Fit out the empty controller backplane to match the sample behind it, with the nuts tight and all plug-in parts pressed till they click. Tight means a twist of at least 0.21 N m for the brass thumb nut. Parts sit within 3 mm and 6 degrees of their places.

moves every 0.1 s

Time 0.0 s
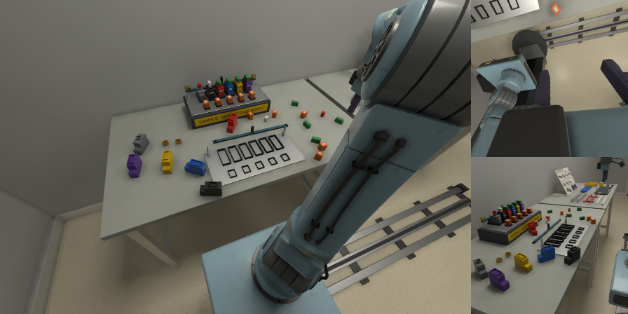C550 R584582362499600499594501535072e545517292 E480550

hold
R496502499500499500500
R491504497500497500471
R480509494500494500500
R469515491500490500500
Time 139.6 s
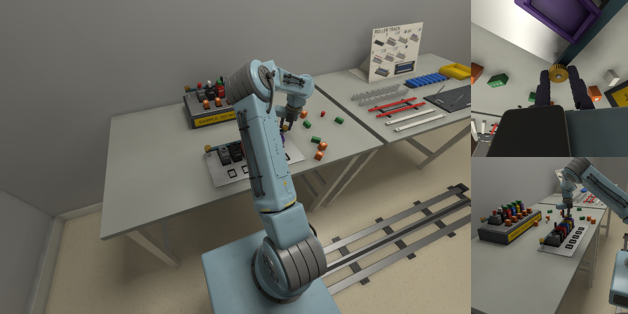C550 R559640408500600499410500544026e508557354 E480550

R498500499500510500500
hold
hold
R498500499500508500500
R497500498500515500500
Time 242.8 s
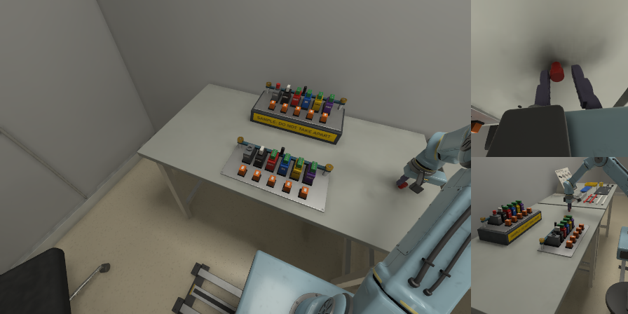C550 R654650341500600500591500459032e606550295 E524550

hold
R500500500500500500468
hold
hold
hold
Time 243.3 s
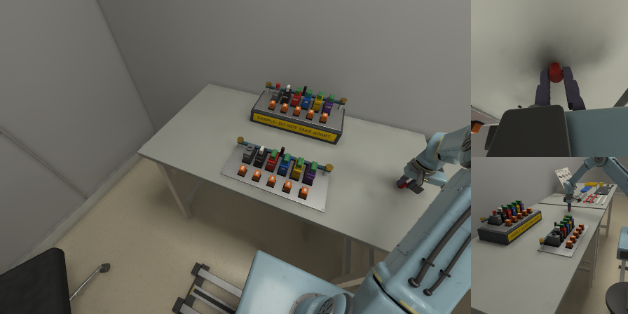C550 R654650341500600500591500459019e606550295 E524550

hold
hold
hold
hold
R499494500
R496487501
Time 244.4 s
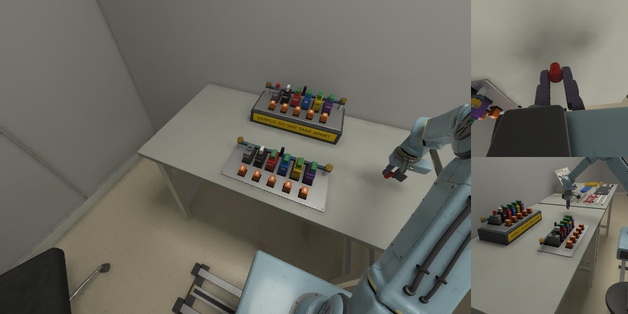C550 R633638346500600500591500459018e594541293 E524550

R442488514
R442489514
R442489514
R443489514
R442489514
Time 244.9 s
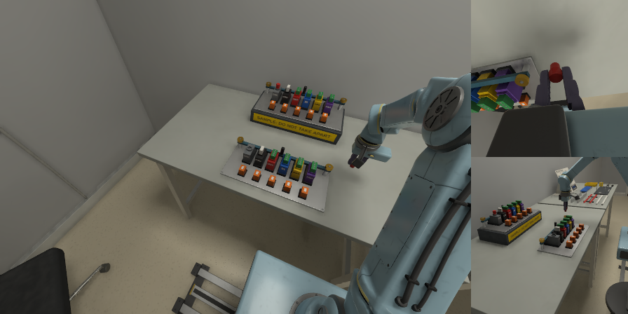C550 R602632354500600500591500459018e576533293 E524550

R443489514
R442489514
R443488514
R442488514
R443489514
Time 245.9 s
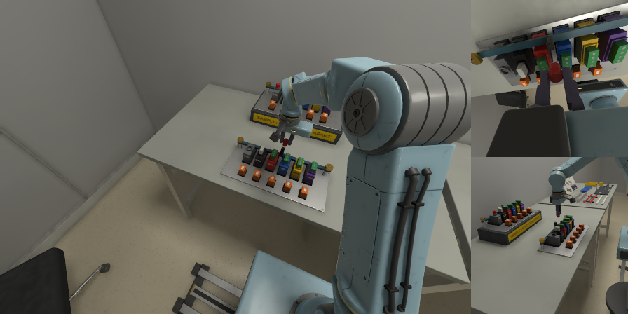C550 R539619369500600499591500459018e548532295 E524550

R441489514
R444490513
R449497512
R458506510
R474520507
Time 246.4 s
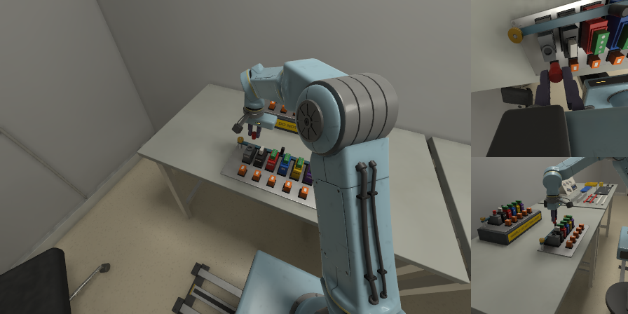C550 R513618375500600499591499460018e535538301 E524550

R489530503
R498528501
R499519500
R500509499
hold
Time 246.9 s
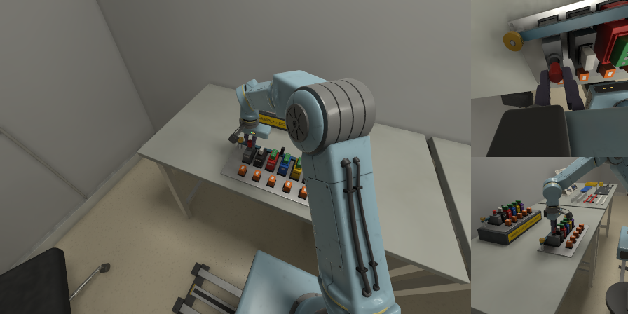C550 R511629375500600499591500459018e533542305 E524550

hold
hold
hold
R500503501500501500500
R500506502
R500508502
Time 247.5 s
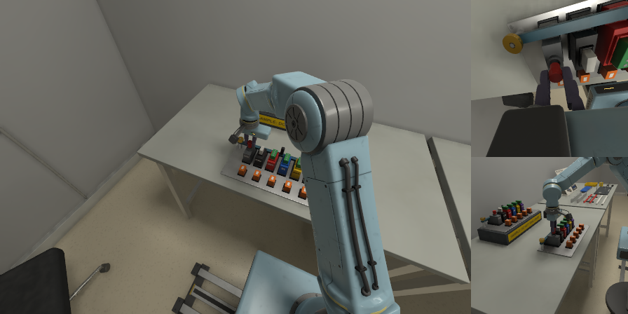C550 R511631376500600499591500459018e533543306 E524550

R500508501
R500508500
R500508500
R500511500
R500513500
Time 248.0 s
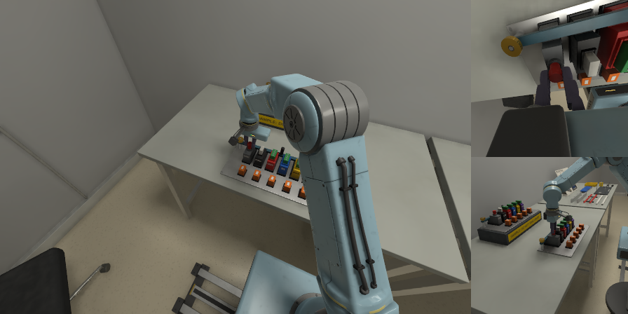C550 R511632377500600500591500459018e532544307 E524550

R500514500
hold
hold
hold
R500502500
R500498500
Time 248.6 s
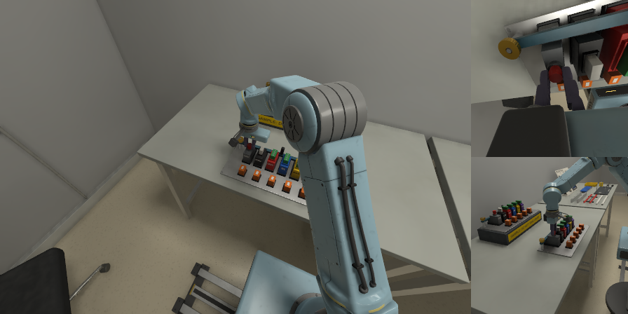C550 R511634376500600500591500459018e532544308 E524550

R500497500
hold
hold
R500500500
R500502500500500500511
hold
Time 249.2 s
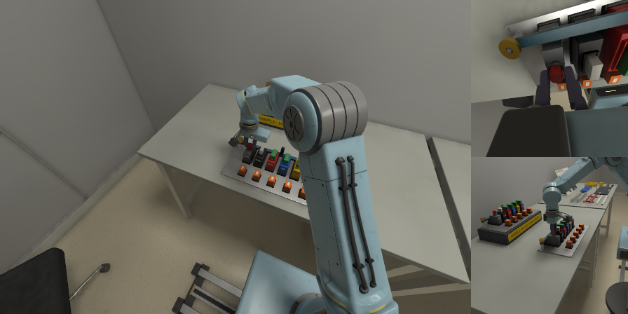C550 R511634376500600500591500459026e533544307 E524550

hold
hold
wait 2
R498500501
R496499502
R496495501
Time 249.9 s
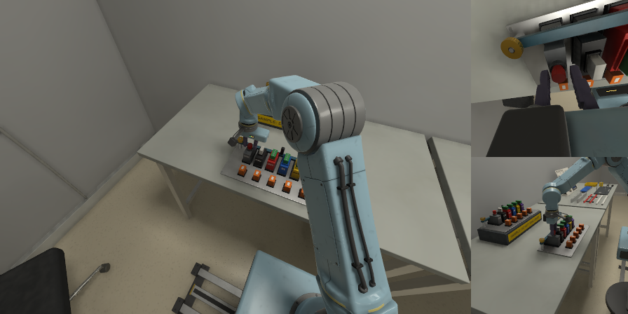C550 R510634376500600499591500459029e532545308 E524550

R499488500
R501476496
R502467490
R505466475
R509472461
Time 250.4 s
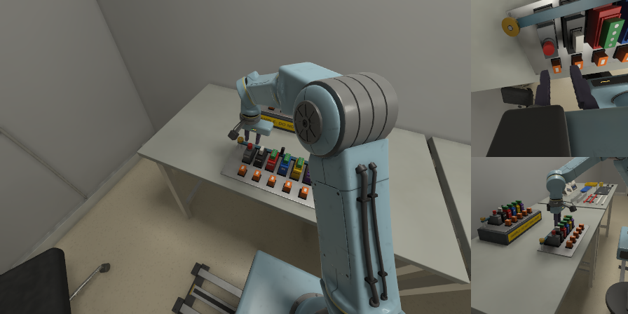C550 R512620369500600500591500459029e534537300 E524550

R511475452
R511478449500500500540
R511479448500500500540
R511480448500500500540
R510482454500500500533
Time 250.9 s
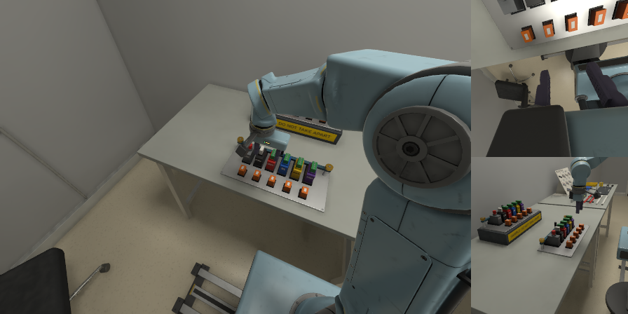C550 R517608342500600501591501459059e541522275 E524550

R508485461
R506489472
R504493483
R501498493
hold
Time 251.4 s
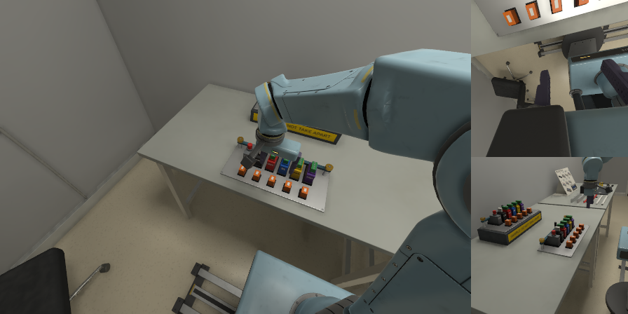C550 R520604331500600501591500459072e545517262 E524550

R500500500
hold
hold
hold
hold
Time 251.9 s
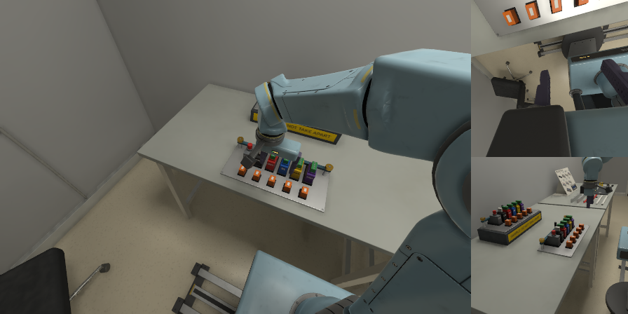C550 R520604331500600500591500459072e545517262 E524550

hold
hold
hold
hold
hold
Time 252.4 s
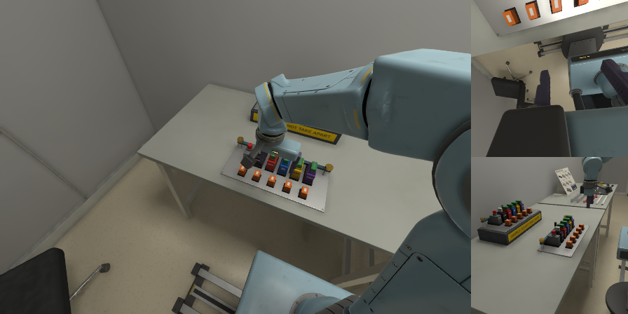C550 R520604331500600500591500459072e545517262 E524550

done
